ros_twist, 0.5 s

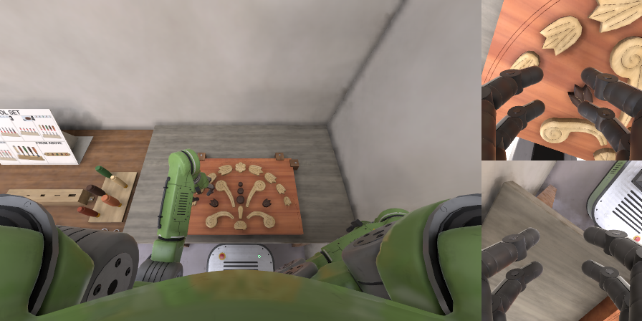R 181 -414 83, 0 1 -100, -61 79 0, 39, tips 18 -27 147, 18 28 147, -18 27 147, -18 -27 147. L 359 166 107, 0 -1 -100, 44 -90 1, 33, tips 18 25 147, 18 -25 146, -18 -24 147, -18 24 147. Base. Head 0 60. Camera 97 0 835, 50 0 -87, 0 -100 0

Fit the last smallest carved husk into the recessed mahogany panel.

right_twist: {linear: {x: 0.000, y: 0.000, z: 0.000}, angular: {x: 0.00, y: 0.00, z: 0.00}}
right_gripper: {position: 0.039}
right_thumb: {thumb_x: 0.000, thumb_y: 0.000, thumb_z: 0.000}
right_index: {index_x: 0.000, index_y: 0.000, index_z: 0.000}
right_middle: {middle_x: 0.000, middle_y: 0.000, middle_z: 0.000}
right_ring: {ring_x: 0.000, ring_y: 0.000, ring_z: 0.000}
left_twist: {linear: {x: 0.029, y: 0.272, z: -0.004}, angular: {x: 0.00, y: 0.00, z: 0.15}}
left_gripper: {position: 0.033}
left_thumb: {thumb_x: 0.000, thumb_y: 0.000, thumb_z: 0.000}
left_index: {index_x: 0.000, index_y: 0.000, index_z: 0.000}
left_middle: {middle_x: 0.000, middle_y: 0.000, middle_z: 0.000}
left_ring: {ring_x: 0.000, ring_y: 0.000, ring_z: 0.000}
cmd_vel: {linear: {x: 0.000, y: 0.000}, angular: {z: 0.000}}
head: {pan: 0.00, tilt: 0.00}
